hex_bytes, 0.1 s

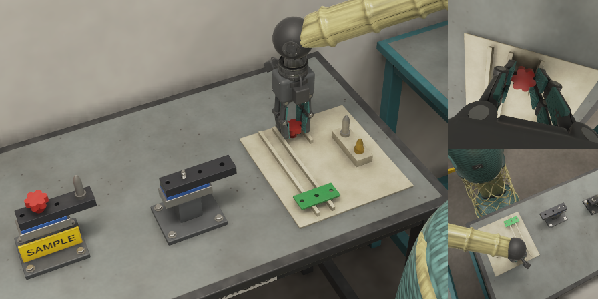R 94 1104 1280, 0 100 0, 93 0 37, 37. Camera 1996, -4 68 74, 100 5 0

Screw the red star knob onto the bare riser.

7D97AE7738007FF78EFF1
